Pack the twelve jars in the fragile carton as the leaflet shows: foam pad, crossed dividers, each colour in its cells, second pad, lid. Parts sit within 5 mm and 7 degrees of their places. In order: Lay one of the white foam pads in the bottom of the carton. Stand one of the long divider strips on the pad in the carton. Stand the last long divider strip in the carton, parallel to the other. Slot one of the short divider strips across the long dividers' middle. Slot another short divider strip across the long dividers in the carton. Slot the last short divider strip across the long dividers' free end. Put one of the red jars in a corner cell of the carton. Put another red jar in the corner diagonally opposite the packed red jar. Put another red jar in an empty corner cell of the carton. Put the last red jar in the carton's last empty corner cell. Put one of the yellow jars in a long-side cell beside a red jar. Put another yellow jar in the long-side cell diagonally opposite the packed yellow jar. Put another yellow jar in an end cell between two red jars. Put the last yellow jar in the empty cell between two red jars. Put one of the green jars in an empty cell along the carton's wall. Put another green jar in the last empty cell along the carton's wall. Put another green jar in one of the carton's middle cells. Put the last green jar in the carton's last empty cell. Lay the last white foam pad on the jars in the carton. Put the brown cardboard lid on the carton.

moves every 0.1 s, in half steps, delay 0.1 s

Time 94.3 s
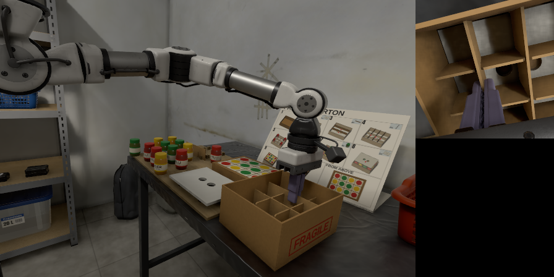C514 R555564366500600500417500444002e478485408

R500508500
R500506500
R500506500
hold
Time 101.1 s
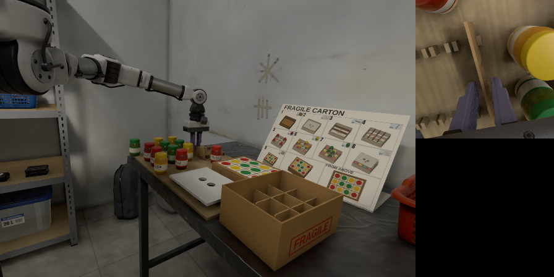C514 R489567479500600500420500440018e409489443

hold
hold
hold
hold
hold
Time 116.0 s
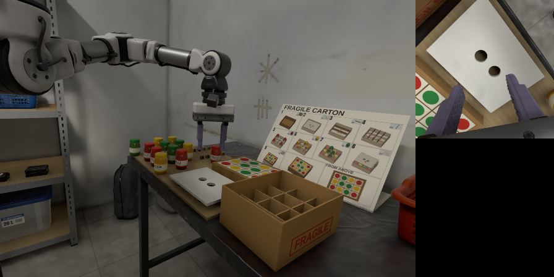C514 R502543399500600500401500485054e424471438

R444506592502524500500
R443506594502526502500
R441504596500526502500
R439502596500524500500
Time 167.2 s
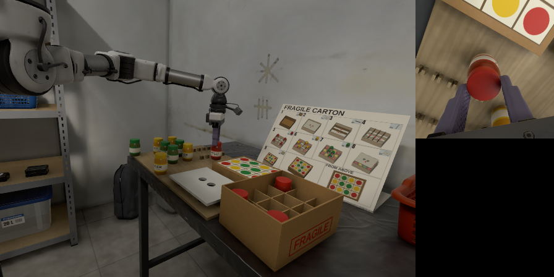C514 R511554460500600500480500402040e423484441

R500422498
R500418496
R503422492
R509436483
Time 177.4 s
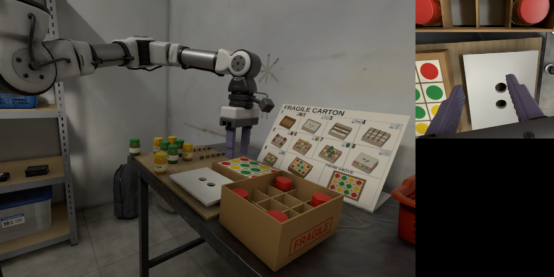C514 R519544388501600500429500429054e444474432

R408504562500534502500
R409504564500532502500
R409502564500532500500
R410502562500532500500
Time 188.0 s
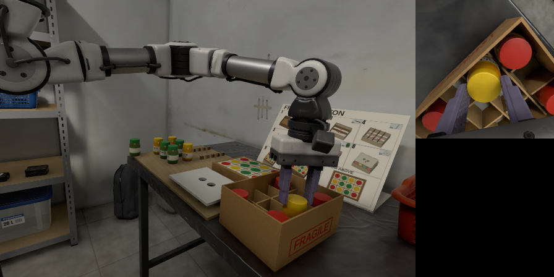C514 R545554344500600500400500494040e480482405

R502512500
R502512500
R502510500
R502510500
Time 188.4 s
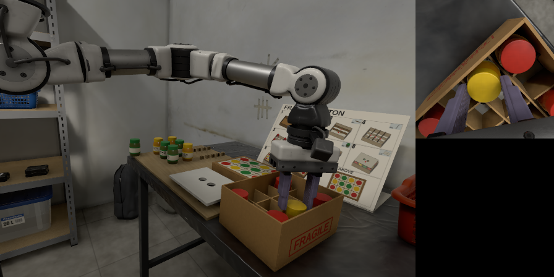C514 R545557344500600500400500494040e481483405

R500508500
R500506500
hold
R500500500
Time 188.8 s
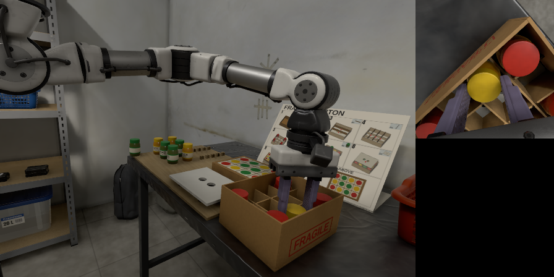C514 R546559344500600500400500494040e481484405

hold
hold
R500500500500500500515
R500500500500500500504
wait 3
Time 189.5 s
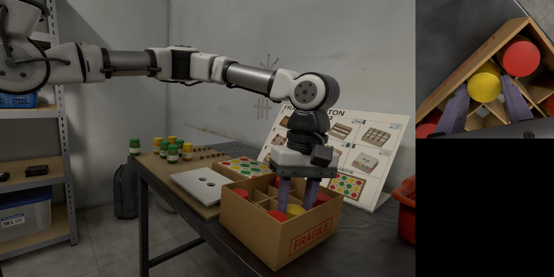C514 R546559344500600500400500494046e481484405

hold
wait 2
R500496502
R500492504
R500488504
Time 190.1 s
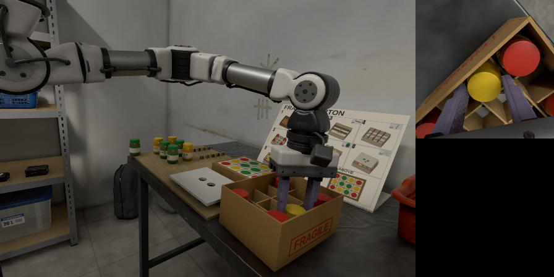C514 R546558344500600500400500494044e481484405

R500484504
R500480502
R500474500
R500470500
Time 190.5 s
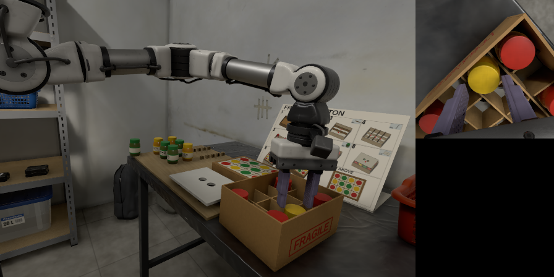C514 R546555345500600500400500494044e480482405

R498466502
R495458508
R491452515
R479462541
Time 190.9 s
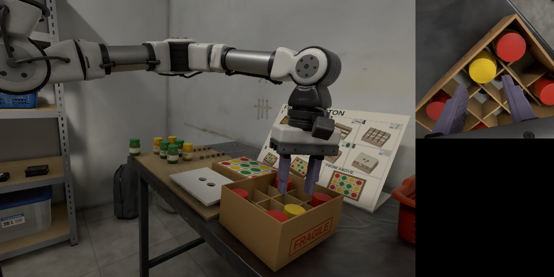C514 R545547345500600500400500494044e479479406

R464478564500500500510
R454494585
R452500591
R451502597
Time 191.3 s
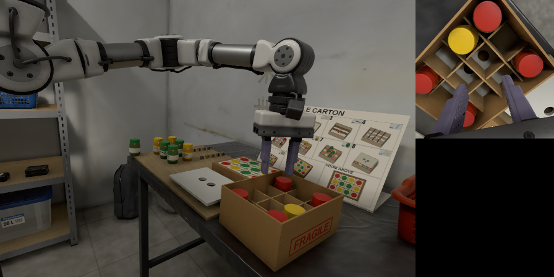C514 R538543359500600500400500494044e470475415

R449502597
R449502599
R447502597
R447502599
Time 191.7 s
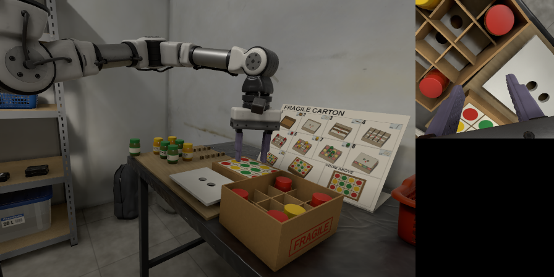C514 R527544378501600500400500494054e455475427

R445504598
R445504598
R445502596
R447502595
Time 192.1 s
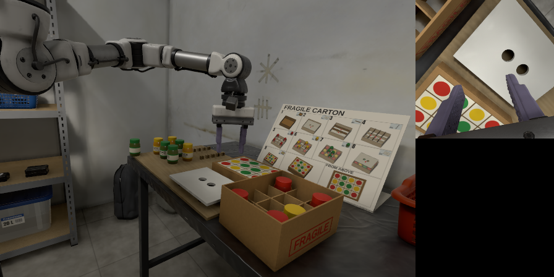C514 R516544398500600500400500494054e437475436

R447504595
R449504597
R451502599
R451500599
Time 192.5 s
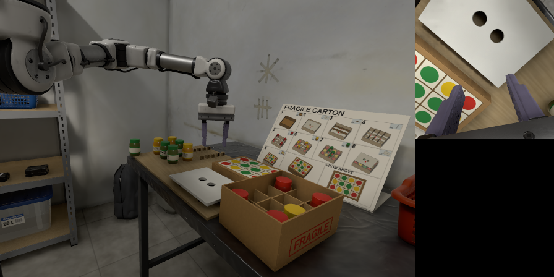C514 R506545417500600500400500494054e421475440

R451500597
R451500599
R451500599
R451502599
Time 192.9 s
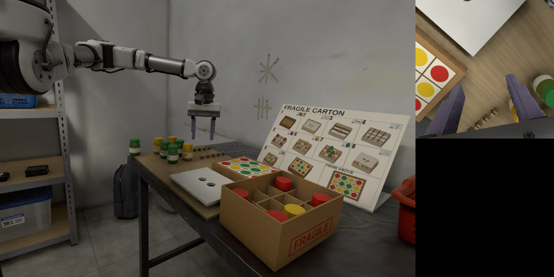C514 R496545437500600500400500494054e407477441

R451504595
R454506587
R459506577
R470512556
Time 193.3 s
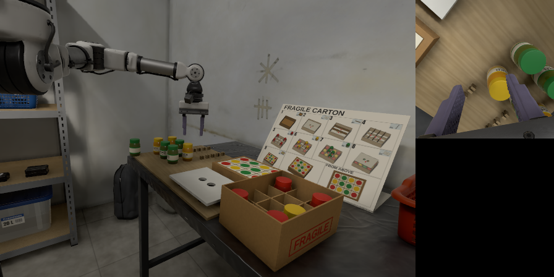C514 R486546455500600500400500494054e398478441

R479518537
R491526519
R495530510
R500528504
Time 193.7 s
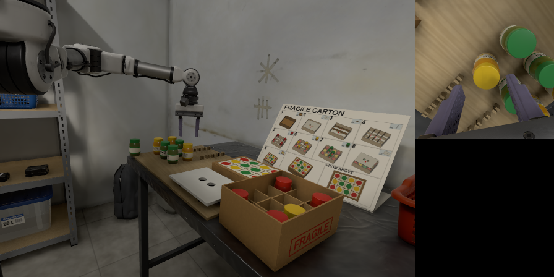C514 R482550462500600500400500494054e395481441

R500522502
R500512500
hold
hold
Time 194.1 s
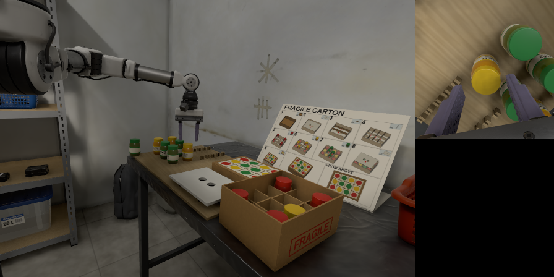C514 R482553462500600500400500494054e395483442

hold
R500502498
R500508498
R500514498
R500520498
R500520498
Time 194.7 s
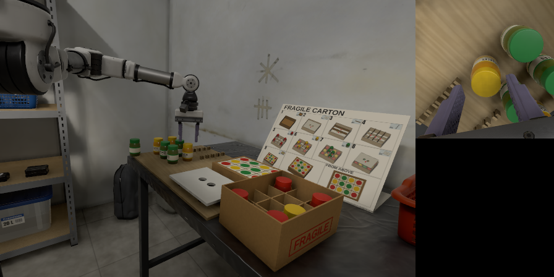C514 R482555462500600500400500494054e395484442

R500518498
R500514498
R498512498
hold
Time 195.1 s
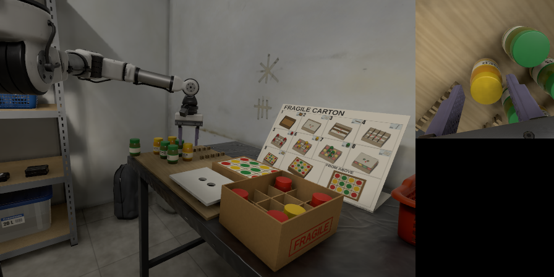C514 R482558462500600500400500494054e395485442

hold
hold
R500500500500500500460
R500500500500500500460
R500500500500500500460
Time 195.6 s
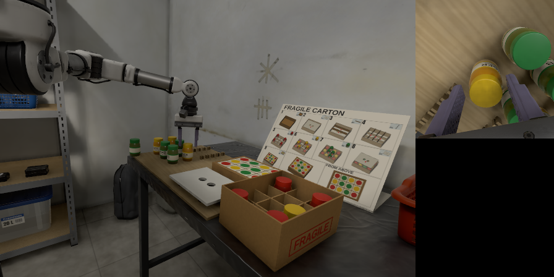C514 R482559462500600500400500494054e395486442

R500500500500500500460
R500500500500500500460
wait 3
R502494502
R502486502
R500478500
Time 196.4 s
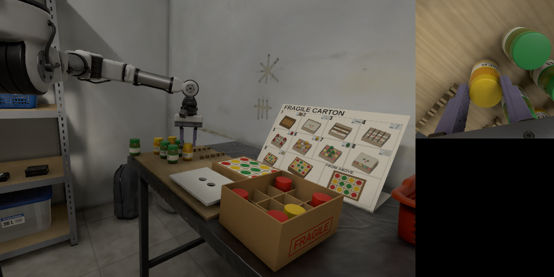C514 R482559462500600500400500494039e395486442

R498474498
R498464500
R498452500
R498438500
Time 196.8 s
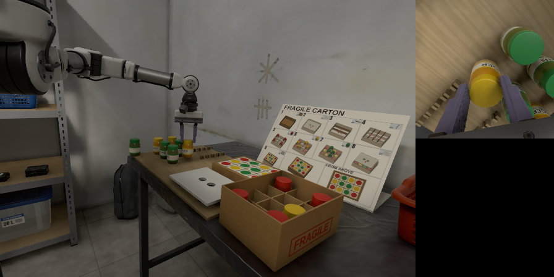C514 R482554462500600500400500494039e394483441

R500426498
R500420498
R502422496
R509432487
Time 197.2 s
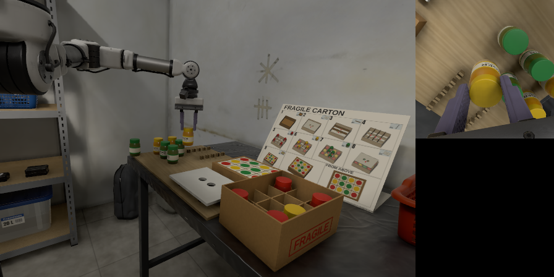C514 R482540461500600500400500494039e394476440

R520446473
R535466450
R549482431
R556494418
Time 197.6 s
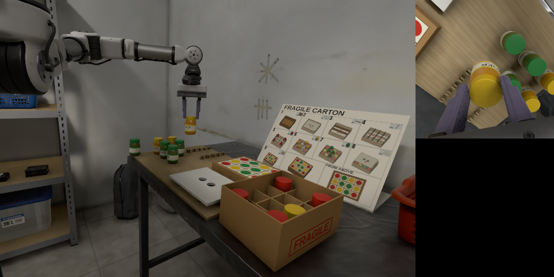C514 R485529456500600500400500494039e397471439

R556498412
R556500412
R556498412
R556500412
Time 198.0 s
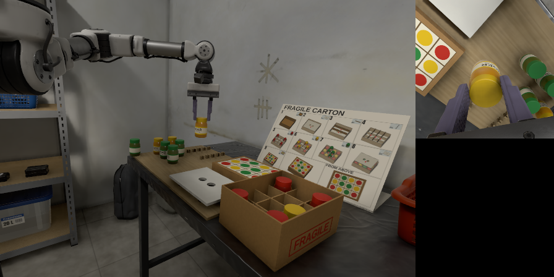C514 R497529439500600500400500494039e406469439

R556502410
R558502412
R558498412
R558498414
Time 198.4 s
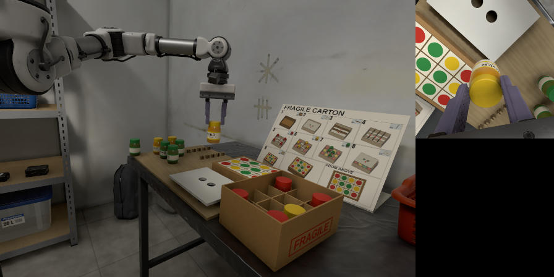C514 R508529422500600500400500494039e420467438

R558500414
R558504414
R558504410
R558502410
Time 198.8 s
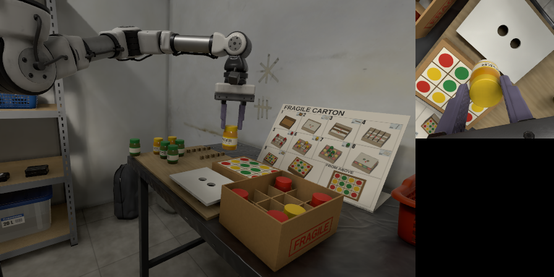C514 R520529404500600500400500494039e435467434

R558500410
R556500410
R556500410
R551502421
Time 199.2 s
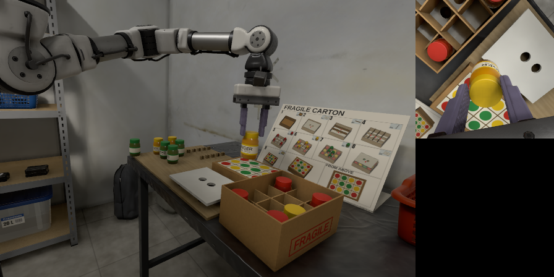C514 R532530386500600500400500494039e451467427

R542504437
R529506458
R518508473
R511514487
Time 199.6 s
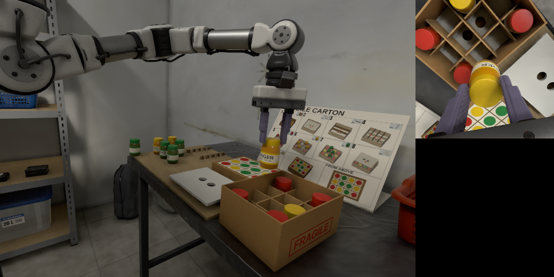C514 R541531373500600500400500494039e463468419

R507518492
R502522496
R500524498
R498528500
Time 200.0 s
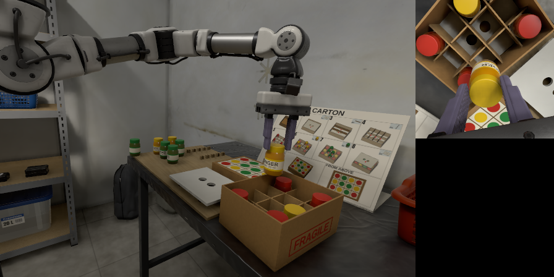C514 R542534371500600500400500494039e465470418

R500530500
R500528500
R502526500
R502522502
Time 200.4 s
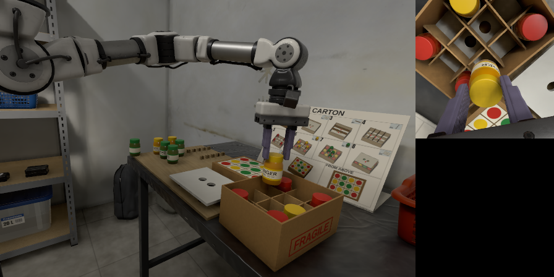C514 R542540371500600500400500494039e466473418

R500518500
hold
R500502500
hold
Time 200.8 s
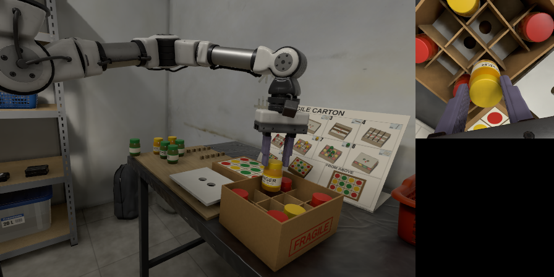C514 R542544371500600500400500494039e466474418

hold
hold
R498502500
R498504502
R498508502
